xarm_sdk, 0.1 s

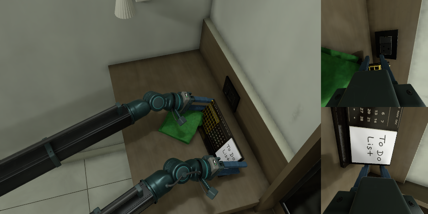R 783 -564 852, 64 -65 -40, 29 -28 92, 32. L 975 -370 852, 66 -64 -40, 29 -28 92, 31. Camera 309 -543 1706, 52 31 -80, 50 -86 0
right.set_servo_cartesian([783.0, -564.2, 851.7, 113.8, 0.6, 44.7])
right.set_gripper_position(339)
left.set_servo_cartesian([975.1, -370.0, 851.8, 113.7, 0.1, 45.8])
left.set_gripper_position(329)

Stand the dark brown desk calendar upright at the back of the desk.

right.set_servo_cartesian([785.7, -562.6, 851.6, 113.7, 0.6, 45.4])
right.set_gripper_position(325)
left.set_servo_cartesian([971.8, -375.3, 850.6, 113.8, 0.6, 45.1])
left.set_gripper_position(325)
